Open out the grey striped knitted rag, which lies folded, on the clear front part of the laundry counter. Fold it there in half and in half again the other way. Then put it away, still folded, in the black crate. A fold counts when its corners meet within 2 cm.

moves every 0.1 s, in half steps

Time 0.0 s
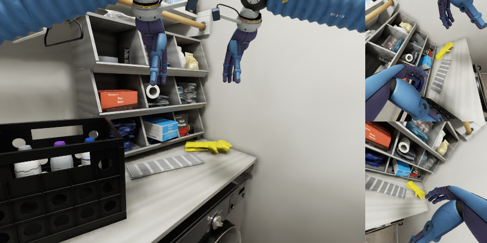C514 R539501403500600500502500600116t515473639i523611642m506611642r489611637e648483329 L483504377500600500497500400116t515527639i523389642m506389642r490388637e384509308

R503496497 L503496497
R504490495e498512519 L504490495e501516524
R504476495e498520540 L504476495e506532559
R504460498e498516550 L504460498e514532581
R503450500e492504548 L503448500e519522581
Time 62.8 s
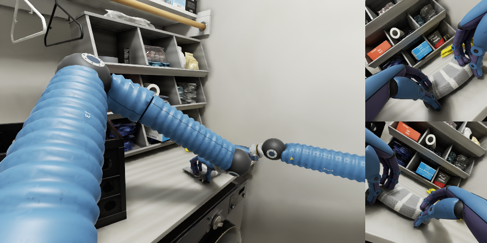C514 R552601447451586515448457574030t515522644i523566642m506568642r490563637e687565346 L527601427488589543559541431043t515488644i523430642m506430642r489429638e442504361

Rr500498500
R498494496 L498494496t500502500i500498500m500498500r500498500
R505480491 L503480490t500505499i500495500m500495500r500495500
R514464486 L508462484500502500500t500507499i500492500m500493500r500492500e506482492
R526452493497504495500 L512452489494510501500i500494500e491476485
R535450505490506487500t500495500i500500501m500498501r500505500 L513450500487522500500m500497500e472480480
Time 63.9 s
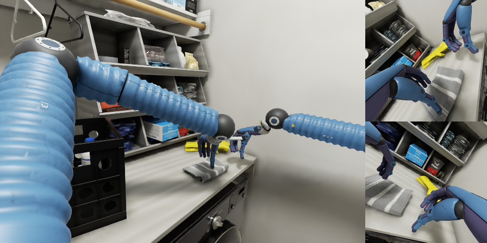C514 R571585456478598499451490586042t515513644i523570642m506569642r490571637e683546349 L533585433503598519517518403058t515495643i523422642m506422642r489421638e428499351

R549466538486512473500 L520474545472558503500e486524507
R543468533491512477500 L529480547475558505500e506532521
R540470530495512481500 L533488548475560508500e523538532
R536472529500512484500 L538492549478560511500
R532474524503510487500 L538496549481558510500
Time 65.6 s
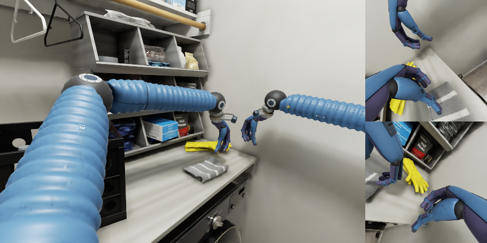C514 R589575468501600497465503593042t515513644i523570642m506570642r490571637e674532352 L547582452488598486438482424058t515495643i523422642m506422642r489421638e441515365

R497496497
L496496499
hold
hold
hold
R493500502497500500500t500501500i500499500r500499500 L485498496498486499500t500497501i500503500m500503500r500503500
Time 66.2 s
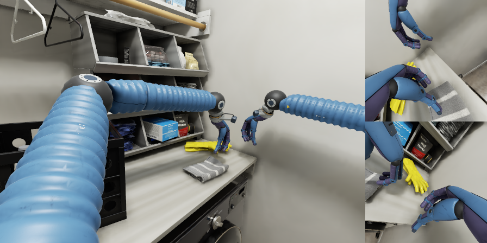C514 R589575469501600497465503593042t515513644i523570642m506570642r490571637e674532352 L547582453488598486438482423058t515495643i523422642m506422642r489421638e441515365

R486506507494500501500t500505500i500497499m500498499 L468498495495472496500t500495501i500505500m500505500r500505500
R477514512492502501500t500501500i500499500m500499500 L449498497493456496500i500505500m500505500r500505500
R470518514492502501500 L436500496490444497500t500497500i500505500m500505500r500505500e480480483
R469520516490502502500 L430502494488436495500t500497500i500505500m500504500r500505500e480474481
R470520517487502503500 L430504491488434493500t500497500m500503500e476482483
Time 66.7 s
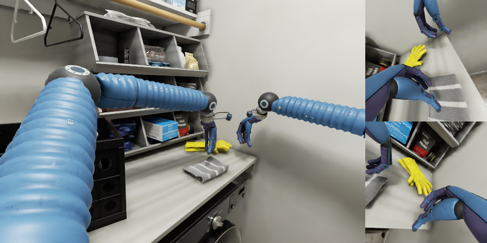C514 R583580472499599489466510593040t515514644i523569642m506569642r490570637e667535357 L534583452500597476474477406045t515489644i523429642m506429642r489429638e435510360

R470522517487502503500 L432506491489436494500t500494501i499504499m500502499e474490484
R469524519487500503500 L433508494491436492500t500500499i499500500m500501500e473494486
R469524519487500503500 L434514492490436490500t500500499i500499500e471496484
R469522519487502503500 L435516491492438488500
R472522516489502501500 L444514490493444489500
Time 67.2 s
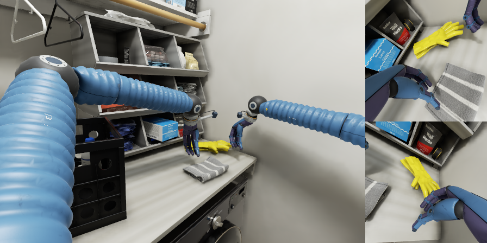C514 R575586477496597477466520592040t515514644i523569642m506569642r490570637e654539364 L518587450524594474527468409039t515485644i523431642m506431642r489430638e425507354

R477516512490500502500 L452512492495452493500t500501500
R484510510493500502500 L467508493495464496500
R492506506 L479504494497478497500e497502500
R499502502 L491500495498490499500e503502503
R501498496500500500500 L500496497500496500500
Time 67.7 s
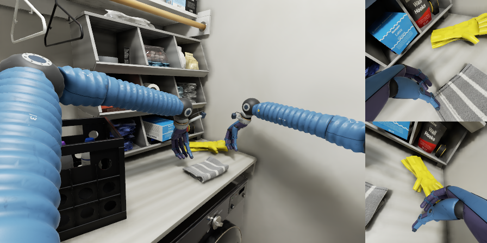C514 R571590480495596472466525591040t515514644i523569642m506569642r490570637e647541368 L510589449535591480550463421040t515486644i523431642m506431642r489430638e420506351

hold
hold
R501496498
hold
hold
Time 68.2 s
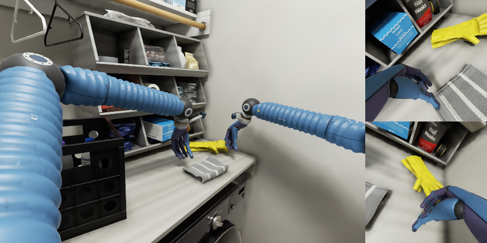C514 R571590480495596471466526591040t515514644i523569642m506569642r490570637e646541368 L510589449535591480550463422040t515486644i523431642m506431642r489430638e420506351

R504496498 L505496497
hold
R505496497 L505496497
hold
hold
hold
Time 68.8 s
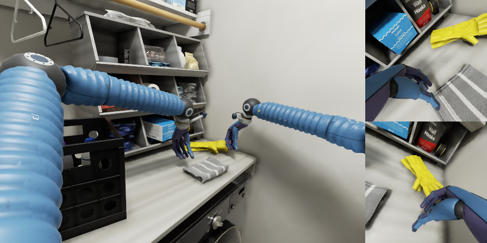C514 R572590480495596471466526591040t515514644i523569642m506569642r490570637e647541368 L511589449535591480550463422040t515486644i523431642m506431642r489430638e420506351

R478496492496498502500 L500500497
R452496486493494505500 L501502496
R427496479492492506500 L501504496
R417496475489490507500 L500504497
R409498472488488505500 L501504498
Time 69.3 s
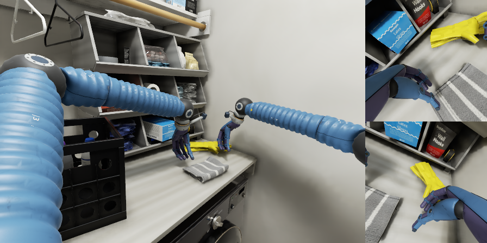C514 R558590476493593465460530587040t515514644i523569642m506569642r490570637e639543370 L511591449535591480550463422040t515486644i523431642m506431642r489430638e420506352

R412502469489488507500 L503506497
R418506464489488507500 L503506497
R427510463489490507500 L503508497
R446518468491492505500 L504514495
R469528477495494503500e470520509 L505524494
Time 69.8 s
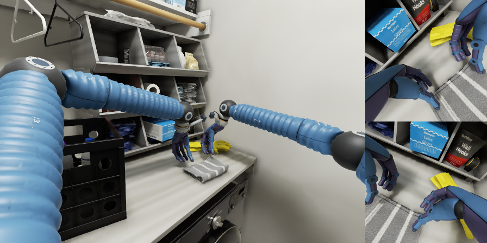C514 R537593468493589456451535579040t515514644i523569642m506569642r490570637e627547373 L511594449535591480550463422040t515486644i523431642m506431642r489430638e420508352

R489536485 L505528494
R500534490 L506528492e508514512
R509526486 L510520488
R512514482 L514512483
R516506480 L514506480
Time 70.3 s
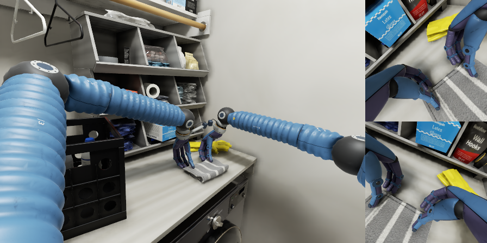C514 R536601464493589455449536578040t515514644i523569642m506569642r490570637e630550373 L513601447535591480550463422040t515486644i523431642m506431642r489430638e421509353

R516500480499500502500 L514500480
R514496480 L514498480
R514498480 L512498482
R510498488 L509496486
hold
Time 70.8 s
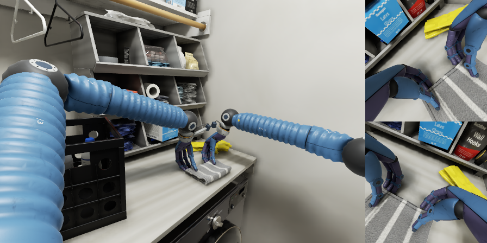C514 R539601460492589454449536578040t515514644i523569642m506569642r490569637e636550372 L515602443535591480550463422040t515486644i523431642m506431642r489430638e421509353

hold
hold
R504498495506502502500 L503498497503500503500
R504498495509502505500 L501498496508498506500e505510507
R505498494511504506500 L502498494512498507500e502512507
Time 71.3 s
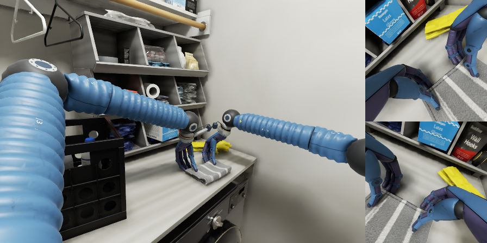C514 R540602460490590458449532580040t515514644i523569642m506569642r490569637e639550371 L515602443533593483552468421040t515486644i523431642m506431642r489430638e421509353

R502498494511504506500 L501498496514498509500e501512506
R504498495511504506500 L501498496511498509500
R503500497509504505500 L501500496508498506500
hold
hold
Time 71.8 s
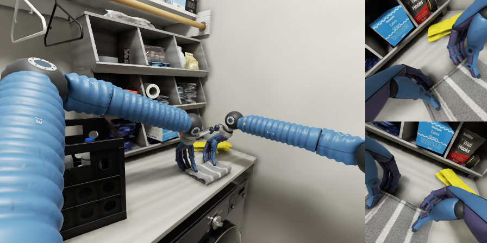C514 R540602460486593465451524584041t515513644i523569642m506569642r490570637e644551369 L515602443528595490554476419041t515487644i523431642m506431642r489430638e421508353

hold
R501498496498498499500t500503500i500496500m500497500r500497500 L501498496498500499500t499496500i500503500m500504500r500504500
R504498493494498498500t500505500i500495500m500495500r500495500 L502498494495500496500t499495500i500505500m500505500r500505500
R505496491t500505500i500495500m500495500 L505498494t499495500m500505500r500505500
R504496493t500505500i500495500m500495500r500495500 L505496494t499495500i500505500m500505500r500505500
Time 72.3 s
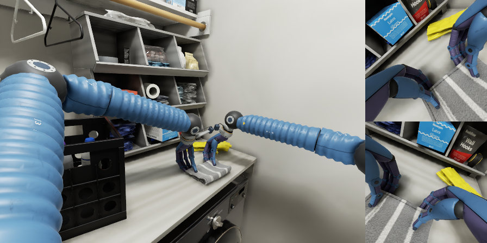C514 R540602459487592462450527582032t515518644i523564642m506564642r490565637e644551370 L516602442530595488554473420033t515483644i523435642m506436642r489436638e420509353

R505494491504500501500t500505500i500495500m500495500r500495500 L508494491503500503500t500495500i500505500m500505500r500505500
R506494489506502502500t500505500i500495500m500495500r500495500 L506494489506500505500t500495500i500505500m500505500r500505500
R509494489509502505500t500505500i500495500m500495500r500495500 L506494489508500506500t500495500i500505500m500505500r500505500
R508494491511504506500t500505500i500495500m500494500r500495500 L508494491508498506500t499495500i500506500m500506500r500505500
R508494491509504505500t500505500i500495500m500494499r500495500 L509494489508498506500t499495500i500506500m500506500r500505500
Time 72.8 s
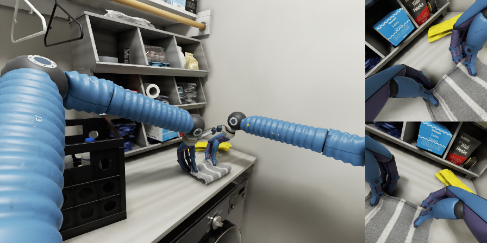C514 R541601458484593468451521585021t515522644i523556642m506559643r490557637e649551368 L516601441527596493555478419022t515479644i523441643m506443643r489443638e421507352

R506494489507502504500t499505500i500494500m500493499r500495500 L506494489508498506500t499495500i500506500m500506499r500506500
R505496491506502502500t499505500i500494500m500493499r500495500 L505494491t500495500i500506500m500507499r500506500
R504496493503502503500i500494499m500493499r500495500 L506496492503500503500t500495500i500507499m500507499r500506500
R504496495t499500500i500493499m500493499r500495500 L505498494503500503500t500495499i499507499m500506499r500506500
R504496495502500501500i499493499m500493499r500494500 Lt499495500i499507499m500505500r500506500
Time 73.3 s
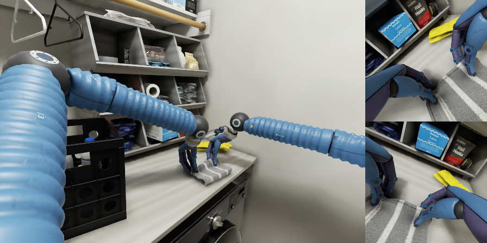C514 R542601457481594472452516586013t516523644i524549643m506551643r490550638e653550366 L517601439523597497556484419008t516474644i524449643m506452642r489453638e423505352

Ri499493499m500493499r500494499 Lt499500500i499507499m500505500r500506500
Rt499500500i499493499m500493499r500493499 Li499508499m500506500
Rm499493499 Li499508499
Rt499509500i498495497m499497498 Lt500491500i498506497m500503498
Rt500526499i496489493m499494495 Lt501474498i496512492m500506495
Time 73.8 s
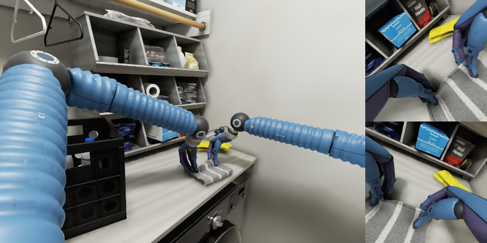C514 R542601457481594472452516586011t516520644i523545643m506546643r489544638e654550366 L517601439523597497557484419006t515476644i523454643m506456643r489458638e423505352

Rt502541496i494482489m499491493 Lt503459494i494518488m499510493
Rt502544494i494479488m499489493 Lt503456493i495520489m499511493
R501498498r501493496 Lt503457492m499513493
Rm500488494 Lt504458492i492519490m500514493
Rt503542494 L500498497i494521488
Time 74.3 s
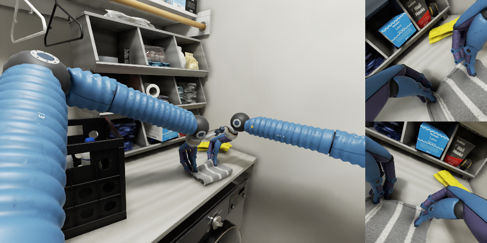C514 R542601457481594472452516586007t515524645i523545642m504545642r490544638e653551366 L517601439523597497557484419000t514470644i523454642m509455643r489458638e423505352

Rr500494497 L500498497i494522488
Lt503458492
hold
R503494497r501494497 L503494497498500499500
R504486495494498495500 L504484495494502495500
R505476494488496493500 L505474491489502491500t503458491
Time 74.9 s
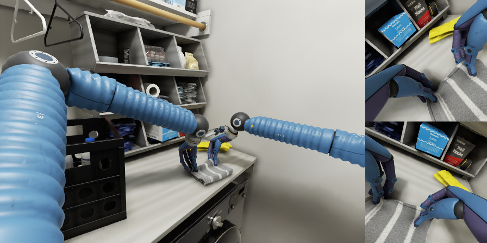C514 R542600456482594471452518586006t515524645i523545642m505545642r489543638e653550366 L518600439525597495556482419000t515470645i524455643m509455643r489458638e422505352

R505470488484494492500 L507470485486504489500
R510472485481492492500 L511470480483504489500e493510502
R512478482480492489500 L516476477482504488500e496512505
R515484481482494490500 L519482477483504486500e498516506
R515490481485496493500 L518490478486504489500
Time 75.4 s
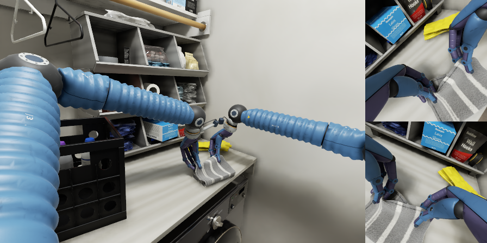C514 R545594452492589455449535579006t515524645i523545642m505545642r489543638e647546368 L521594434535592481550464421000t515471644i524455642m509455643r489458638e419506351

R511492486488496495500 L514492483491502492500
R506492492 L508492491495502496500
hold
R501496496498500499500
hold
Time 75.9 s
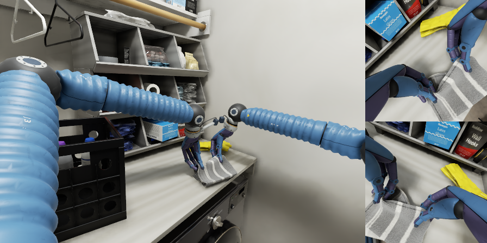C514 R546593450495587450449540576006t515524645i523545642m505545642r489543638e646546368 L523593432538589476548459422000t515471644i524455642m509455643r489458638e418508351

hold
hold
R493496512 L491498511
R483496524 L481500523
R476498532 L473502532
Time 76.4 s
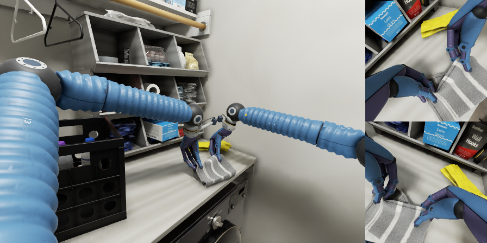C514 R544593453495586450449540576006t515524645i523545642m505545642r489543637e642546370 L521593434538590476548459422000t515471644i524455642m509455643r489458638e417509351

R474498535 L472502534
R474496535 L474500535
R476496532 L476498532e508514512
R480496528 L480500528e508512512
R484496523 L484498523
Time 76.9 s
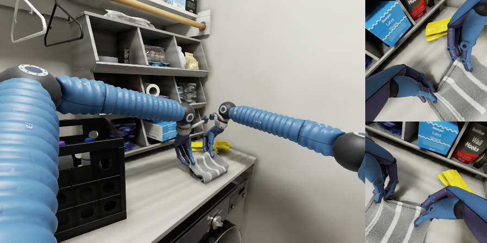C514 R537594463495586450449541575006t515524645i523545642m505545642r489543637e628547373 L514594444538589476548459422000t515471644i524455642m509455643r489458638e417512352

R491496514 L491498511
hold
hold
R504494495
hold
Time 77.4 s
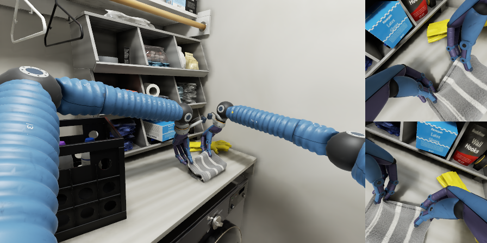C514 R536593465495587450449541576006t515524645i523545642m505545642r489543637e625547374 L513595445538589476548459422000t515471644i524455642m509455643r489458638e417513353

hold
L499496502t503458492i493521489
L496494505t502472497i496510494m497505496r500492501
L495492506t500498501i500490499m497487499r500483501
L495492506t500516500i502476500m498476500r500469502
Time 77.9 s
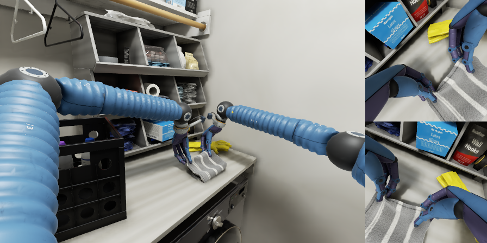C514 R536593465495587450449540576006t515524645i523545642m505545642r489543637e625547374 L511594447538589476548459422002t515468645i524451643m507451643r489450639e417513353

R503496497 L495492509t500522499i500479499m498483498r500478500
L494492511t500520499i498482500m499484500r500488498
L493494512t500507499i498494500m500493500
L491494511
L492496509t500499500
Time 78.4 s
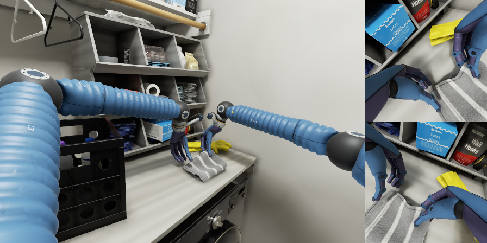C514 R536593465495587450449540576006t515524645i523545642m505545642r489543637e625547374 L509593450538589476548459422047t515489644i523428642m506428642r489428637e417514353

L494496508
L495498506
L496498507
L498500506
L497500503
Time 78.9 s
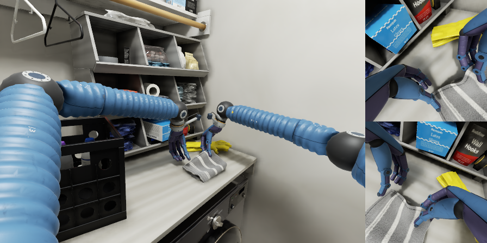C514 R536593465495587450449540576006t515524645i523545642m505545642r489543637e625547374 L507594453538589476548459422046t515489644i523428642m506428642r489428637e417515354

L499500502
L500500500
hold
hold
hold
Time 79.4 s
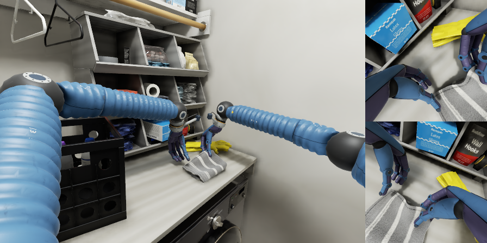C514 R536593465495587450449540576006t515524645i523545642m505545642r489543637e625547374 L507595453538589476548459422046t515489644i523428642m506428642r489428637e417516354

L513504500502496507500e527494512
L522514502507492514500
L527520499514492517500
L522520495519492518500
L515518489519494518500
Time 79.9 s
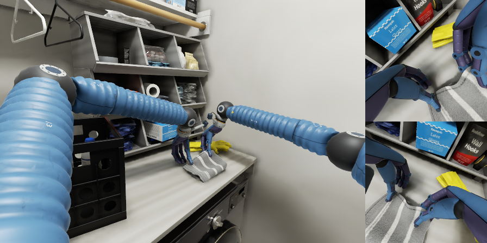C514 R536593465495587450449540576006t515524645i523545642m505545642r489543637e625547374 L511600454527595488557474422046t515489644i523428642m506428642r489428637e424511356

L510516485520496516500e521496509
L507512488515496513500e510512510
L505508491511498509500e505520512
L504504495506500505500e504520511
hold
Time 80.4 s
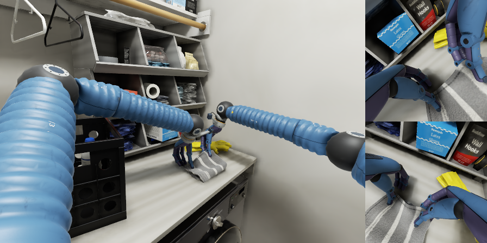C514 R536594465495587450449540576006t515524645i523545642m505545642r489543637e624547374 L511603453519598498560487421046t516489644i523428642m506428642r489428637e425511356

hold
hold
L504498495498500499500t499498500i500502500m500502500r500502500
L505498494495500496500t499495500i500505500m500505500r500505500
L505500494494500498500t499495500i500505500m500505500
L504500493494502498500t500495500i500505500m500505500r500505500
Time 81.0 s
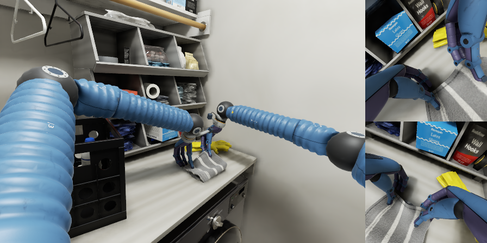C514 R536593465495587450449540576006t515524645i523545642m505545642r489543637e625547374 L512603452521598496560484422040t515486644i523432642m506431642r489432637e425512357

L506498492495502496500t500495500i500505500m500505500r500505500
L505500494495502496500t499495500i500505500m500505500r500505500
L505500494495500496500t499495500i500505500m500505500r500505500
L505500494494500495500t499495500i500505500m500505500r500505500
L506500492494502495500t499495500i500505500m500505500r500505500
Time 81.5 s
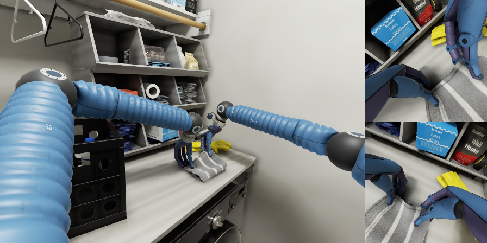C514 R536593465495587450449540576006t515524645i523545642m505545642r489543637e624547374 L513603451525596491559478422024t515479644i523440642m506440642r489440637e423514357

L506500492494502495500t499495500i500505500m500506500r500505500
L505500494492502494500t499495500i500505500m500506500r500505500
L505498494492502494500t500495500i500505500m500506500r500505500
L505498494t500495500i500506500m500507499r500505500
L506496492t500495500i500506500m500507499r500505500
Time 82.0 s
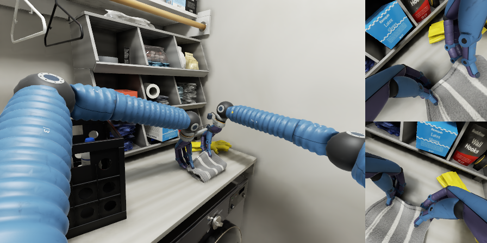C514 R536594465495587450449540576006t515524645i523545642m505545642r489543637e625547374 L514603450529595485556471423013t515475644i523448643m506447643r489448637e422516357

L506496492505500504500t500495500i500506500m500507499r500505500
L506494492508498506500t500495500i500506500m500506500r500505500
Li500506499m500506499r500505500
Lt500499500i500506499m500507499r500505500
Lt500485500i498508496m499505497
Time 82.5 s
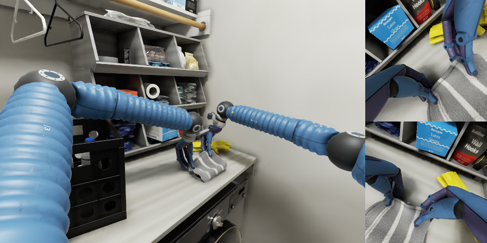C514 R536593465495587450449540576006t515524645i523545642m505545642r489543637e625547374 L514602449527596489558475422005t515474644i524455643m507454644r489456638e423514356

Lt502469497i495514492m499509495
Lt503455492i493519488m499512492
Lt503456492
hold
L503498497
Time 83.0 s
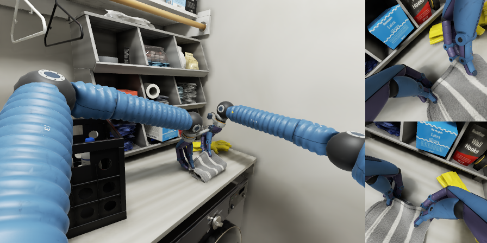C514 R536593465495587450449540576006t515524645i523545642m505545642r489543637e624547374 L514602449527596489558475422001t515471645i524457642m507453643r489458638e423514356

L502494494498502499500t503457491
R504494495 L503484490495502496500e503502503
R505492494 L504474485491502492500
R506492492 L506468484489502491500m498514493
R506492492 L504468483489502494500
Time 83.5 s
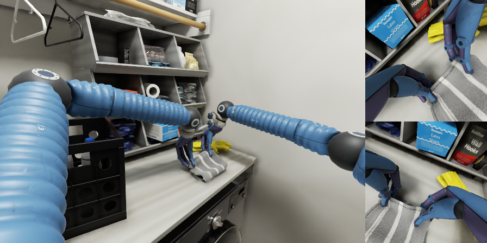C514 R536593464495587450449540576006t515524645i523545642m505545642r489543637e625547374 L515598446531593482555467423001t515471644i524457642m507454643r489458638e421514355

R505492494 L501470480489502494500
R505492494 L502470481491502492500i493519490
R504492493 L501472483491502492500
R505492494 L500478487494500495500
Li493520489
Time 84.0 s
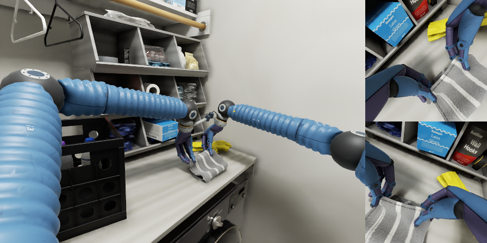C514 R537592463495587450449540576006t515524645i523545642m505545642r489543637e627546373 L515592442536590475552459425001t515470644i523456642m506454643r489458638e418514353

hold
hold
Lt503457491
L501496496
L504502501503500503500
L512510510508502509500e529498516
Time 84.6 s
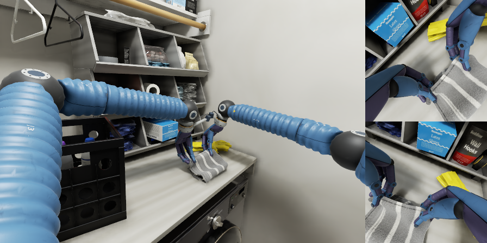C514 R537592463495587450449540576006t515524645i523545642m505545642r489543637e627546373 L515593443535591476552460425000t515470644i525457642m507453643r489458638e418514354

L519520518514502514500e542494521
L522522523519502518500e546494522
L519522518522500518500e544490518
L515518510523498519500
L510512500524496517500
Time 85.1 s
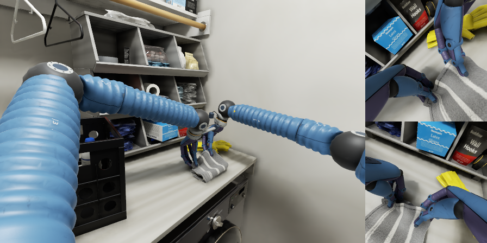C514 R537592463495587450449541576006t515524645i523545642m505545642r489543637e627546373 L519599449520598493557483420000t515470644i525457642m507453644r489458638e427509357

L508510494523496516500
R501496496 L505506491520498514500m499515492
L502504494514498511500
L504500495509498508500
L503500497t503457491i492521488
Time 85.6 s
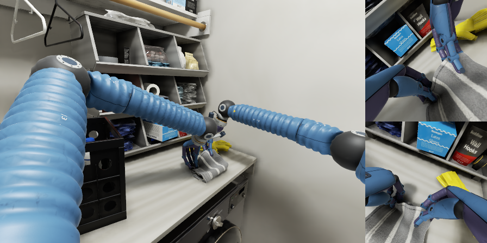C514 R537592463495587450449540576006t515524645i523545642m505545642r489543637e627546373 L519601449511599506559498420000t515470644i525457642m510453644r489458638e432506357

Lm495515492
hold
Lt504457491
hold
Lm500516492
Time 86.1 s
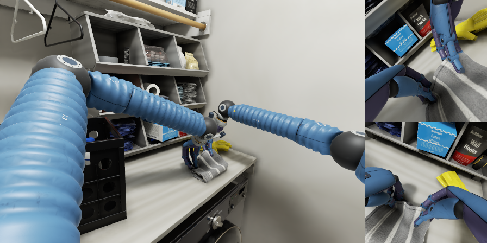C514 R537592463495587450449540576006t515524645i523545642m505545642r489543637e627546373 L519601449511599507560499420000t513470644i523456643m505453644r489458638e432506357

hold
hold
L501498498502500501500t503464494i495517490m496511493r500497500
L500498500505500504500t502488500i499498497m497495498r500490500
L500496500506500505500t501512501i500481500m499484499r500476501
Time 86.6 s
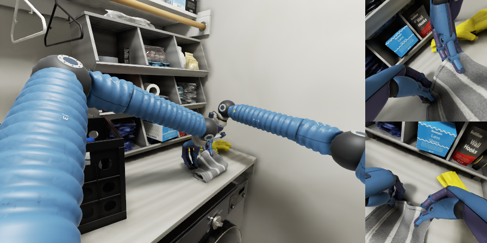C514 R537592463495587450449540576006t515524645i523545642m505545642r489543637e627546373 L519601449509599508560501420003t513468644i524452643m507448644r489451637e432506357

L500496500506500505500t502520500i500477500m499481498r500473501
L499496502505500504500t502525499i499475499m499482498r501482500
L499498502t501519498i499488499m499489499r500492499
L497498503500500500500t501512499i499496500r500498499
L497498503t500508499m500499501
